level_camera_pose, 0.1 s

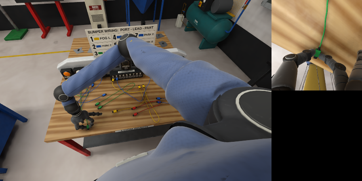R -364 869 330, 3 100 -7, 79 2 61, 64, tips 0 -15 176, 15 126 155, -15 17 179. Base. Head -30 53. Camera 1752, 0 80 60, 100 0 0
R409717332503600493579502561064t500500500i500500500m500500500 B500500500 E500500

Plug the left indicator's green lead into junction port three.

R409714332503600493579502561049t500508497m500488495
